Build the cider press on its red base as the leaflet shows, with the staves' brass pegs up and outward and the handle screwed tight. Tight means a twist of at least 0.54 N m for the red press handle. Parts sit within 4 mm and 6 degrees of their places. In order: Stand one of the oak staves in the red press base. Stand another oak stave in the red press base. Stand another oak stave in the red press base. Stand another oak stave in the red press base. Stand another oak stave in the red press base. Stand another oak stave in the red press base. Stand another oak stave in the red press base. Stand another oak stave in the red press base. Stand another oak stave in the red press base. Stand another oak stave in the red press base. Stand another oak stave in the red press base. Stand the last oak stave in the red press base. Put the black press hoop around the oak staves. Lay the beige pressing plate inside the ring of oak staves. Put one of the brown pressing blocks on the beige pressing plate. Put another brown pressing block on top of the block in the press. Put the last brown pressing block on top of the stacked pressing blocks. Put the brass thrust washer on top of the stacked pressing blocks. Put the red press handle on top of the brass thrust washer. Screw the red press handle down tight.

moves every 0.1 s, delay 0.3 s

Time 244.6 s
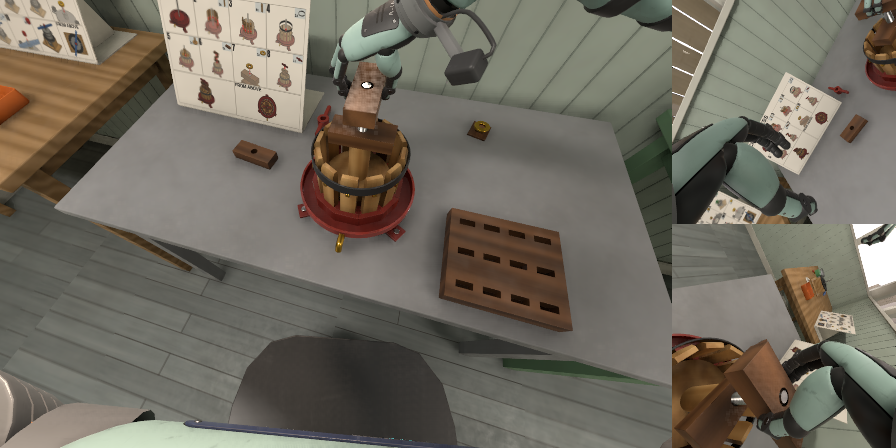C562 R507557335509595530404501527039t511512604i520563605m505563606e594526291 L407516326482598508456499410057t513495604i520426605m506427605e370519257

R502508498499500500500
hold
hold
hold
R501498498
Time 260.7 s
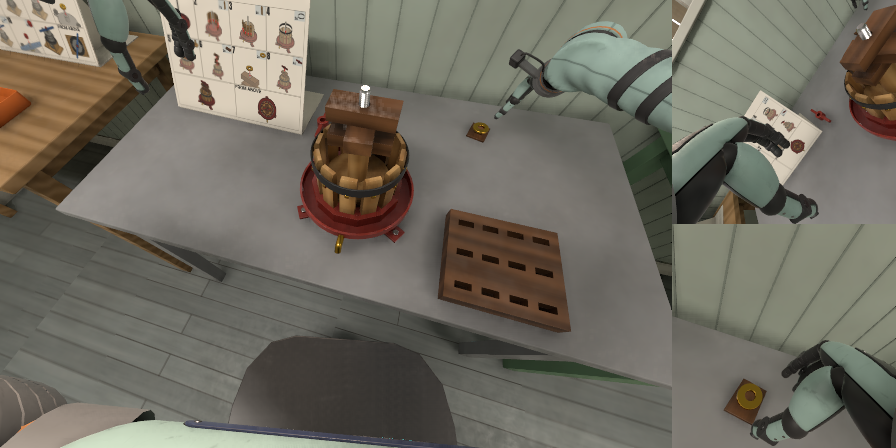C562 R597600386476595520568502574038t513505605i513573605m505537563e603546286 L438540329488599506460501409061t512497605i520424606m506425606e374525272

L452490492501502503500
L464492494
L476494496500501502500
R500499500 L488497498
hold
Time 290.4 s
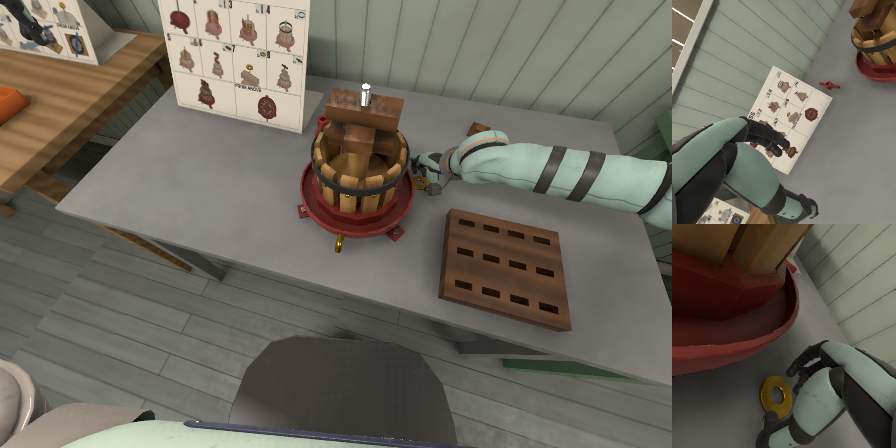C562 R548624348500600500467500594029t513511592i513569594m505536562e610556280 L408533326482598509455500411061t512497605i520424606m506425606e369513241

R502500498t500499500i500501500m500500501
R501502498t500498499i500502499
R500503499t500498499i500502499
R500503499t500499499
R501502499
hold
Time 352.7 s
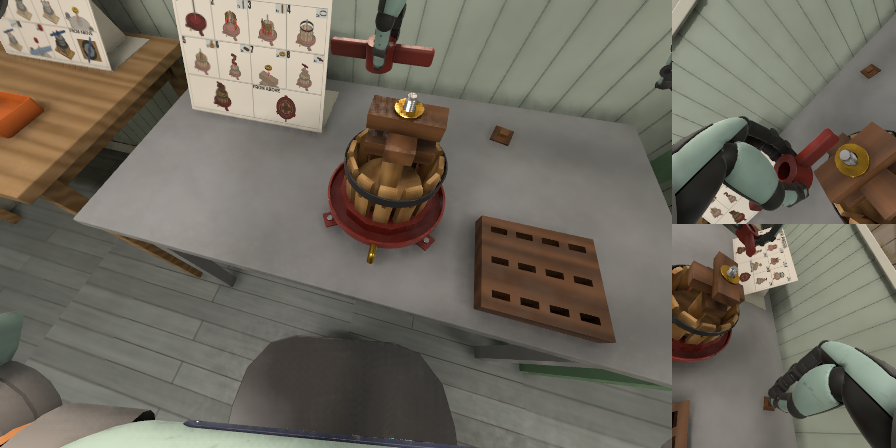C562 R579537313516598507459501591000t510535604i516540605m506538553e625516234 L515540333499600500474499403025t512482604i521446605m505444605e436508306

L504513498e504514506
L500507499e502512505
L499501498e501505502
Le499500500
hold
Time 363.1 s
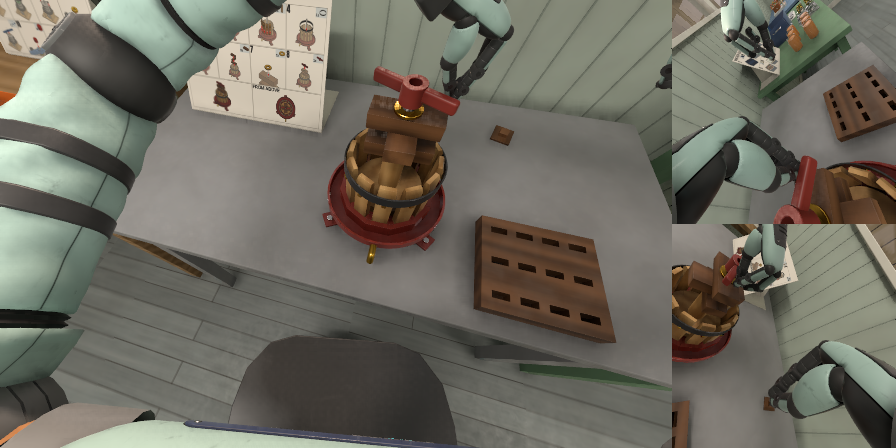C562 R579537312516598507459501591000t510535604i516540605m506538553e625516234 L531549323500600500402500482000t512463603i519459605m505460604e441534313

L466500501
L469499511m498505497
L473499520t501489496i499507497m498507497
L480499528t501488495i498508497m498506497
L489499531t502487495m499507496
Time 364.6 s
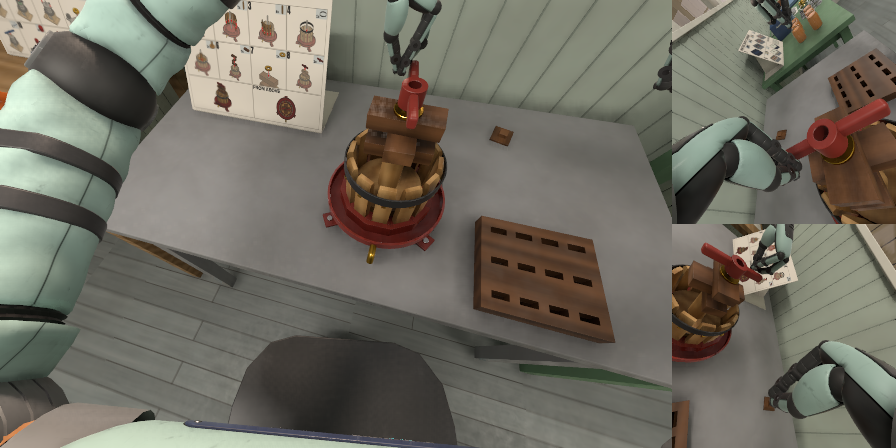C562 R579537313516598507459501591000t510535604i516540605m506538553e625517234 L519550342500600499402500482000t513463604i519460605m505461604e436537313

L500498498t501488495i497506497m500504497
Lt501488495i497507497
Lm500504498
Lt501488495m499504498
hold
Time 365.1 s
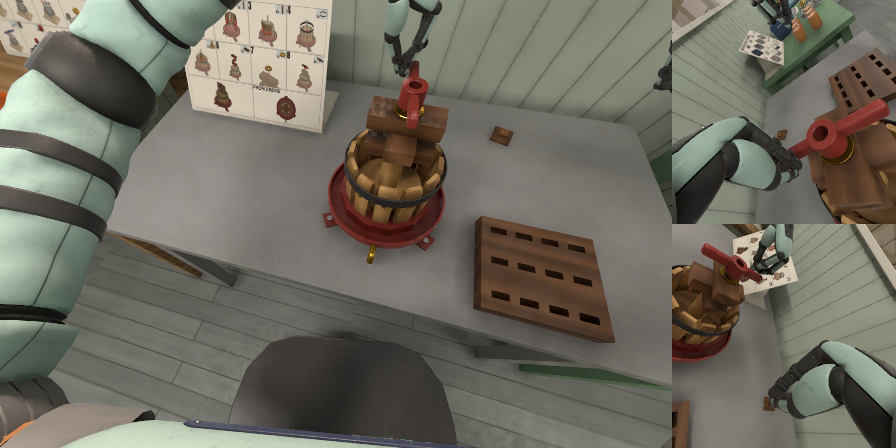C562 R579537313516598507459501591000t510535604i516540605m506538553e625517234 L519549342500600500402500482000t514461603i520458605m505461604e436537313

hold
L514499498
L528499496t502489495
L532498488
L528498480
L520499473
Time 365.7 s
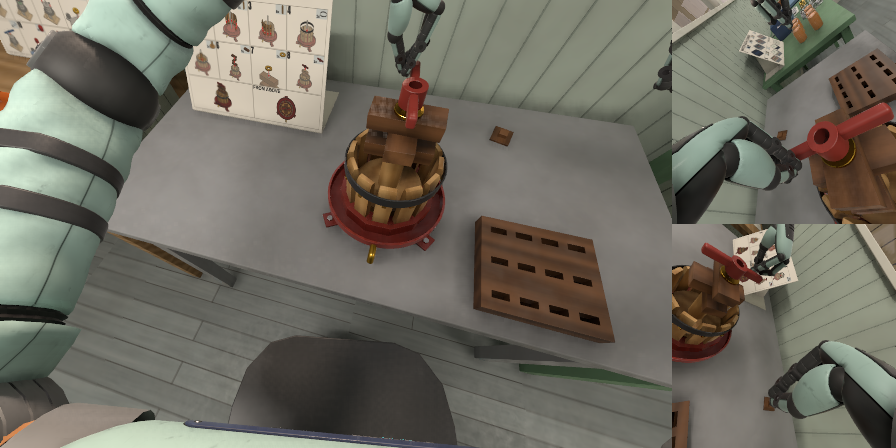C562 R579537313516598507459501591000t510535604i516540605m506538553e626517234 L524550342500600499402500482000t512460603i520460605m504462604e442536313

L511498467
L499498466
L489499467
L481499471i497507497m501507497
L474499477
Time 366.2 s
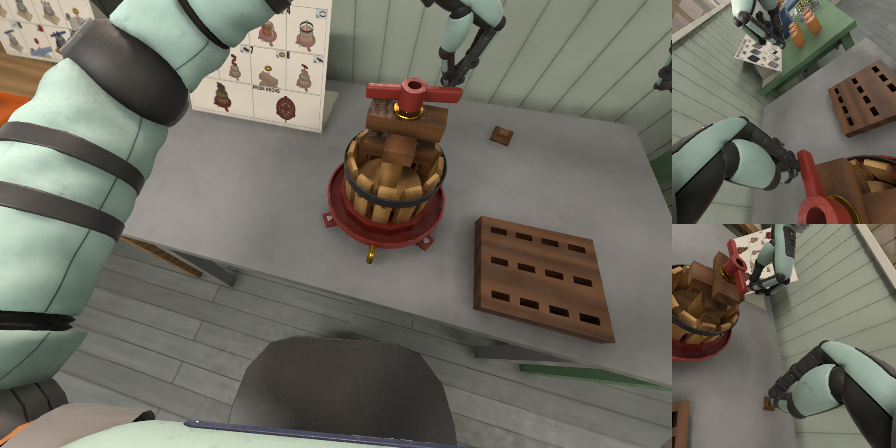C562 R579537313516598507459501591000t510535604i516540605m506538553e625516234 L534549329500600500402500482000t512460603i520460605m504462604e445534312

L469499487i498507497m501504497
L466499497i498508496m502505497e472508499
L466499507m502506497
L469499517i498508497
L477499525
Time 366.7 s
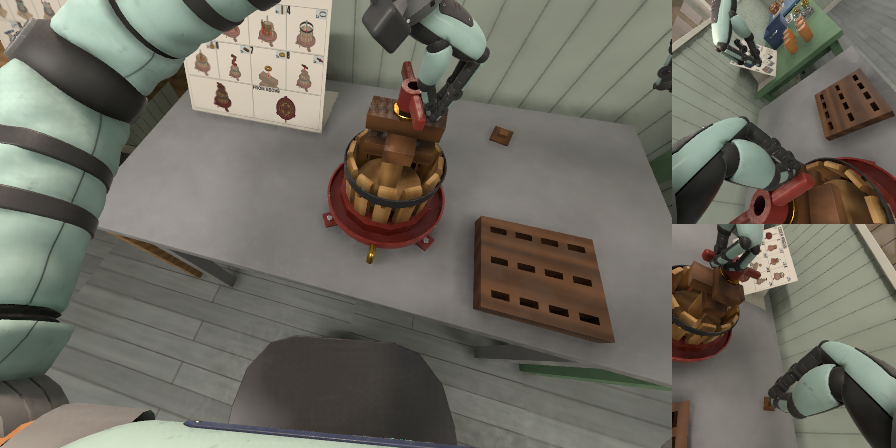C562 R579537313516598507459501591000t510535604i516540605m506538553e625517234 L520550319501600500402501482000t512459603i520459605m504461604e430536313

L485499530t500494498i498507498m498502498
L495499532t499498500i498504499m499500499
L504500532
L515500528t500496498i498504498m500501498
L523500522t500497499i498504498m500501499
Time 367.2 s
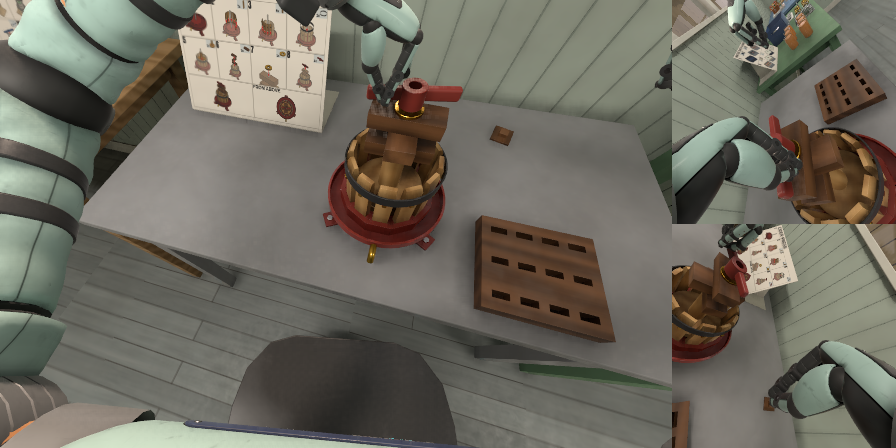C562 R579537313516598507459501591000t510535604i516540605m506538553e625517234 L511549331500600499402500482000t513460603i521459605m505461605e425538312

L530500513t500496498i498506498m500502499
L533500504t501490495i498509496m499505497
L533500493t501491496i498508497m499504497
L530499483t501492497
L523499474t502489495i497506498m500505497
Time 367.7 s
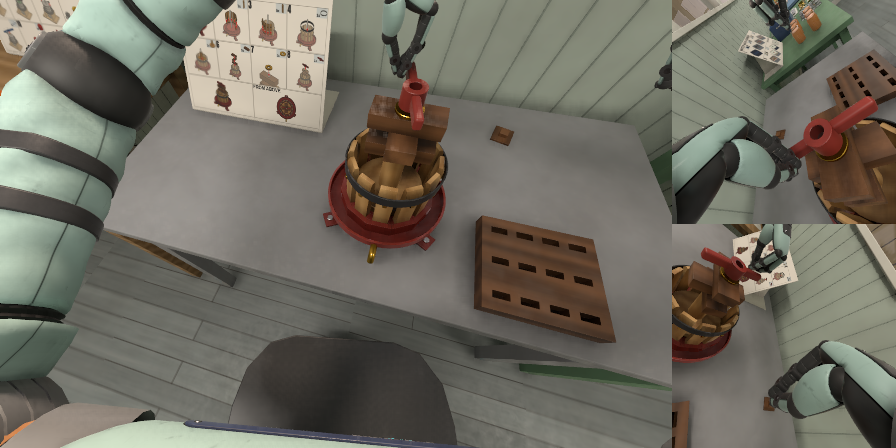C562 R579537313516598507459501591000t510535604i516540605m506538553e625517234 L523550342500600499402499483000t513460603i520459605m505460604e440536313

L516498469
L505498466t501491496i498506497
L495499466t501494498i498505498m500504498
L485499469t501489495i497509496m499509496
L477498473
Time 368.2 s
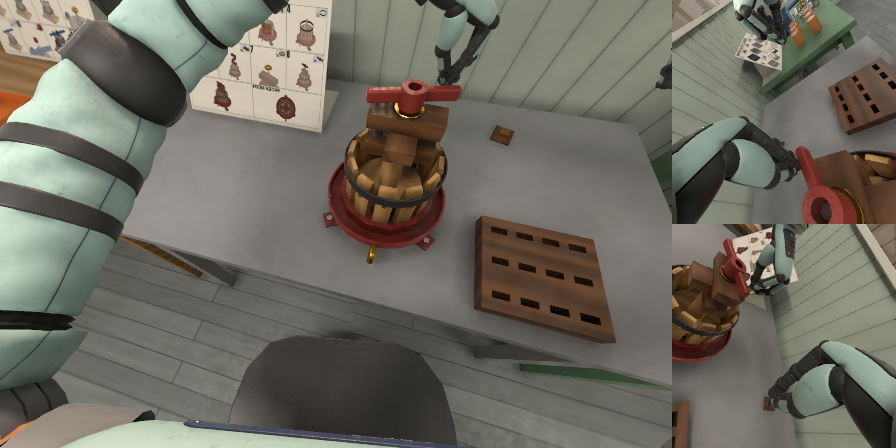C562 R579537312516598507459501591000t510535604i516540605m506538553e625516234 L534550331500600500402500482000t513459603i520459605m505460604e445535312

L471498482t501494498i498506498m500503498e474505500
L467499491t501494497i498505498m501502498
L466500502t501492496i498508497m500507497
L467499512t501490495i497509496m499509496
L473499521i497510496
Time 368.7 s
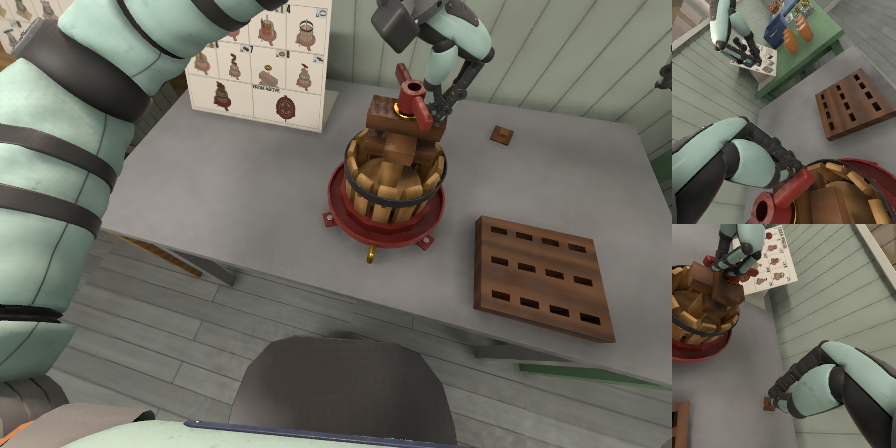C562 R579537313516598507459501591000t510535604i516540605m506538553e625517234 L522550318500600500402501482000t513459603i520458606m505460605e431536313

L481499527t500501500i498501499m500500499
L491499532
L500500533m500498500
L510501531t501491497i498505498m500502499
L520501526t501489495i498507497m500503498
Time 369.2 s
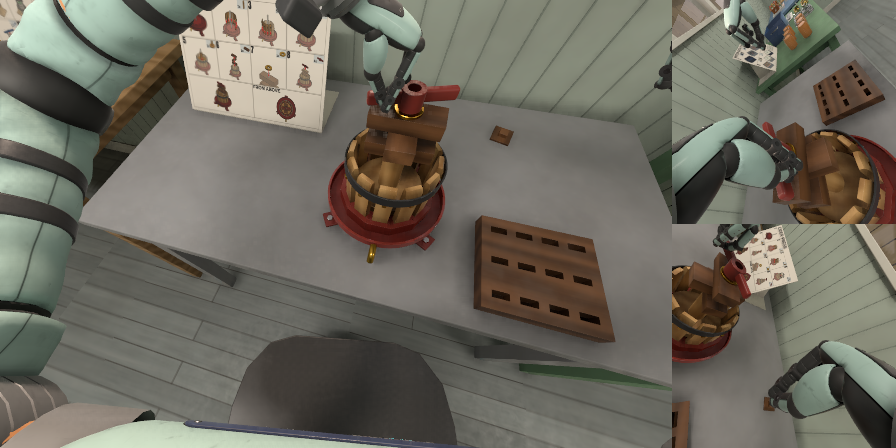C562 R579537313516598507459501591000t510535604i516540605m506538553e625517234 L511550328500600499402500482000t513460603i521460605m505462604e424538312

L528501518t501490496i498506497
L532501510t500494497i498504498m500500499
L533501499t500495498i498503499
L532500489t500493498m500501500
L527498478t501489496i498505498m500503499
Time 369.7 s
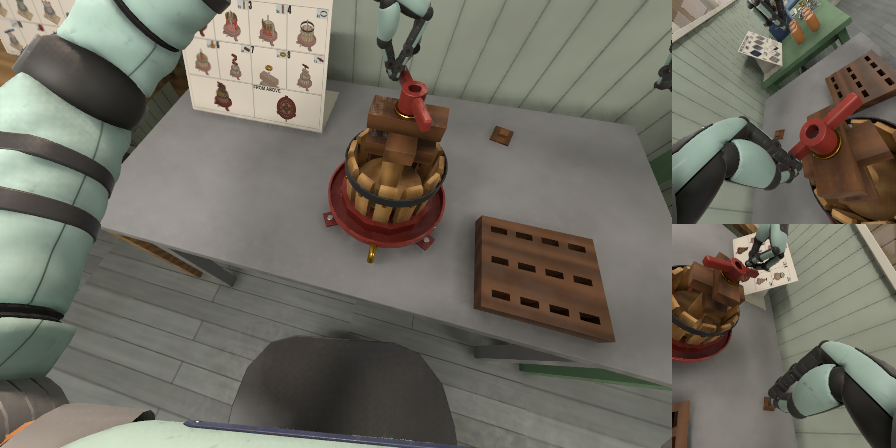C562 R579537313516598507459501591000t510535604i516540605m506538553e625517234 L522550342500600499402500483000t514461603i520460605m505462603e439537313

L520498471t501491497i498505498m500502499
L511498472t500497499i499503499m500499500
L504499479t499498499
L500499488t500498499
Lt500496498i498505498m500501500
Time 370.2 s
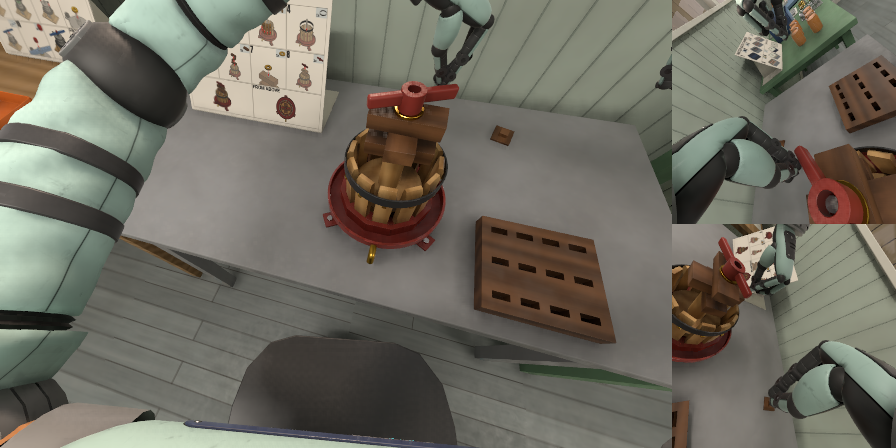C562 R579537312516598507459501591000t510535604i516540605m506538553e625516234 L534551333500600500402500482000t514460603i520458606m505462604e446535312

Lt501488495i497510496m499508498
hold
Lm499507497
Lt501488494i496509496
Li496509496m499506496
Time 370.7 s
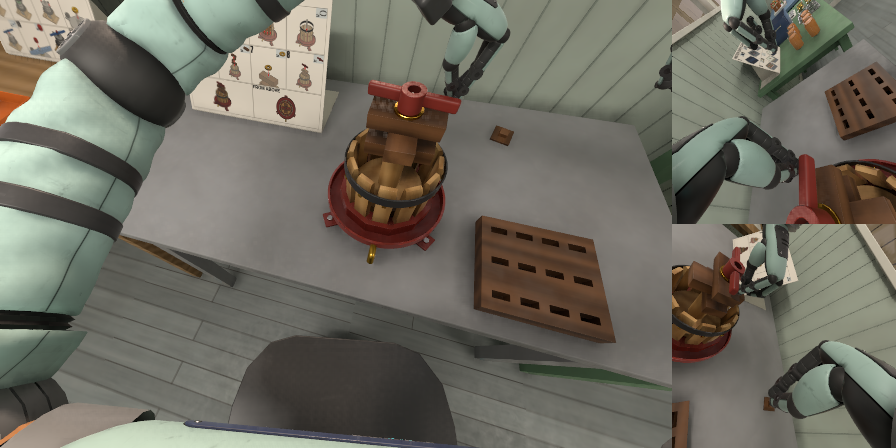C562 R579537312516598507459501591000t510535604i516540605m506538553e625516234 L535551329500600500402500482000t514460603i521459605m505463604e445535312

hold
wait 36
L498499497
L497500496
L495500495
L495500495
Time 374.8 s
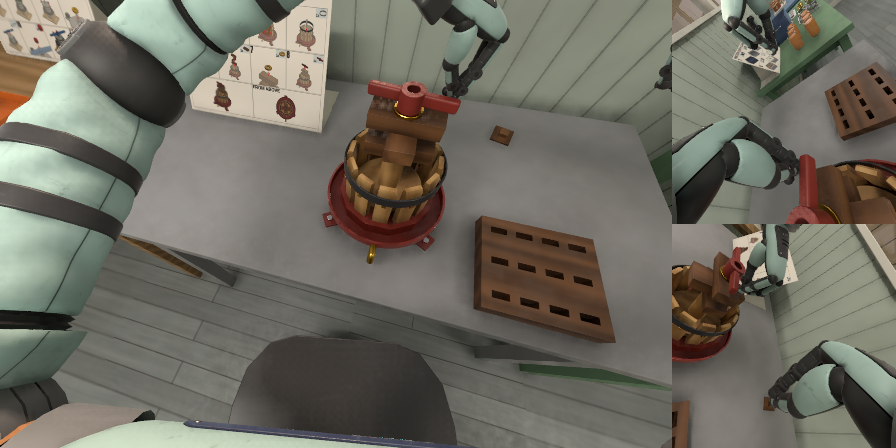C562 R579537312516598507459501591000t510535604i516540605m506538553e625516234 L535551329500600500402500482000t514459603i521459605m505464604e445535313

L496500494
L496499493
L496499493
L496499493
L496498492
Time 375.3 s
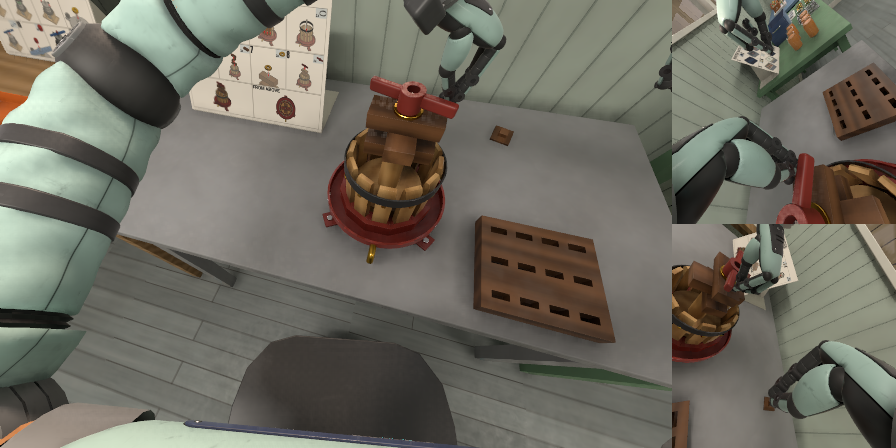C562 R579537313516598507459501591000t510535604i516540605m506538553e625516234 L533552327500600500402500482000t514459603i521459605m505464604e443536313

L496498492t501488495e499505500
L496499492
L496499492
L495499492
L494499492
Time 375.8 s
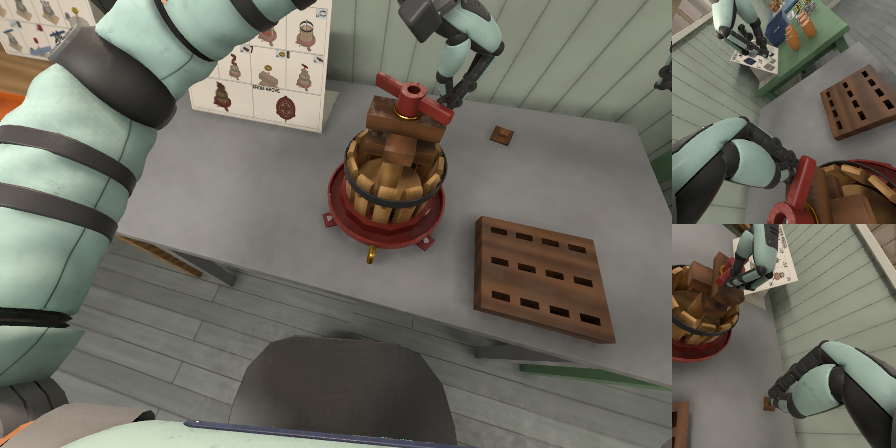C562 R579537312516598507459501591000t510535604i516540605m506538553e625516233 L532552324500600500402500482000t514459603i521460605m505464604e442537313

L494499492
L494499492
L493499491
L500498498
hold
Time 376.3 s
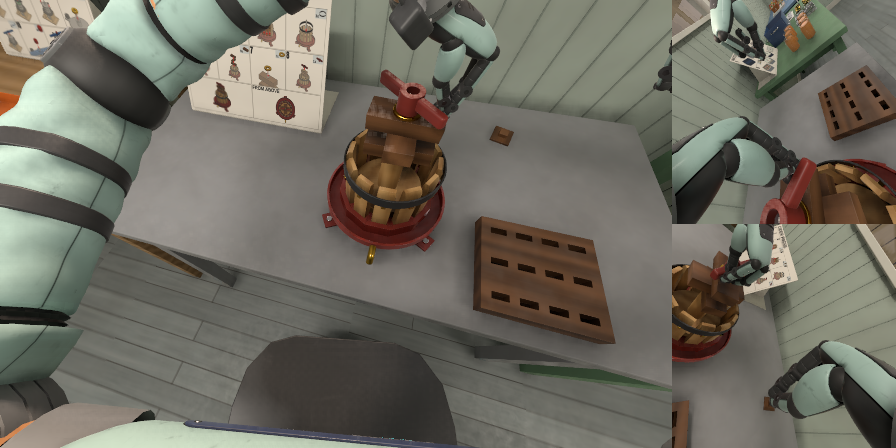C562 R579537312516598506459501591000t510535604i516540605m506538553e624516233 L530552322500600500402500482000t514457602i521459605m505463604e439536312

Lt499504502i499500500m500496501
Lt499504501
L499500500t499505501
Lt499502500i498503499m500498500
Lt500497499i498505498m500500499
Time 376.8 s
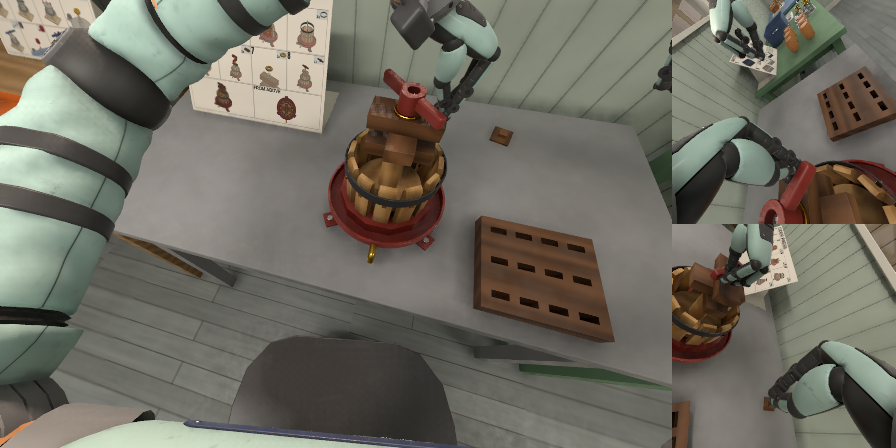C562 R579537313516598507459501591000t510535604i516540605m506538553e625517234 L531552323500600500402500482000t514458603i521457606m505462604e441537313

Lt500494497i497507497m500502498
Lt500493497i498507497m500502499
L499499498t501493497i497508497m500503499
L497499497t501491496i497508497m500504498
L494499495t501492497m500503498
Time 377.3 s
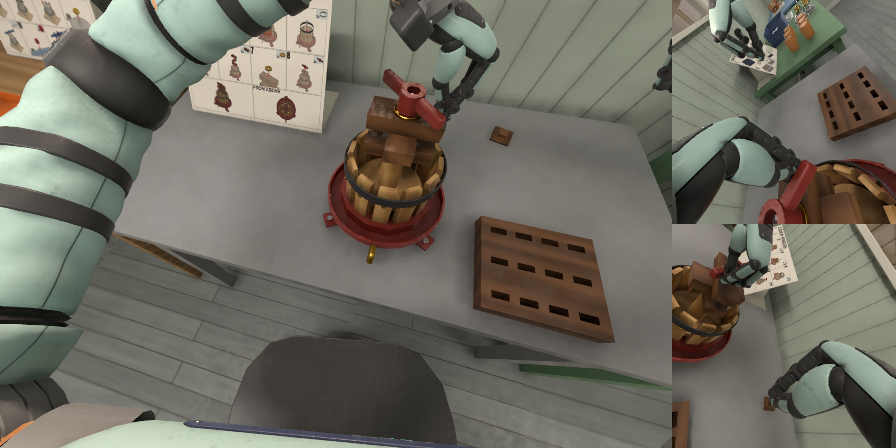C562 R579537313516598507459501591000t510535604i516540605m506538553e625517234 L530552323500600500402500482000t513457602i520457605m505462603e440537313

L492499494t500496498i498507497m500501499
L491499493t500498499i498506497
Li498506498
Lt501494497i496512495m499510497
Lt501497498i497511496m500507497
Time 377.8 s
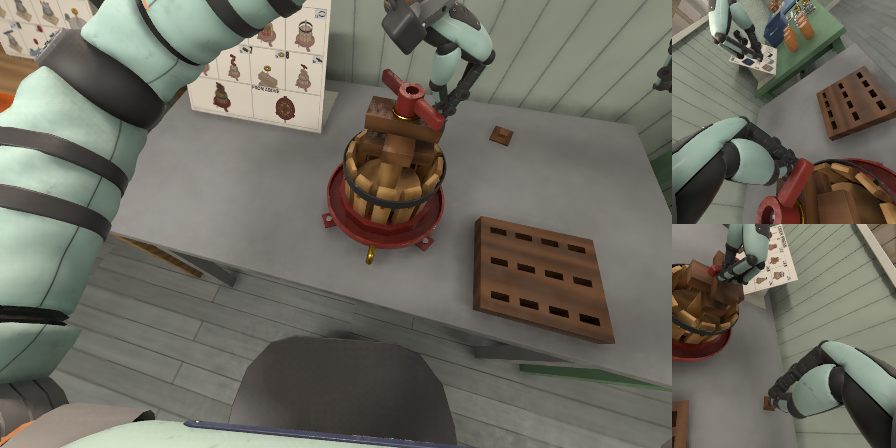C562 R578538312516599506459501591000t510535604i516540605m506538553e624516233 L528552321500600500402500482000t513454601i521456606m505460604e437537312

Lt501495497i496513495m499510496
hold
Li496512495
L494499495
hold
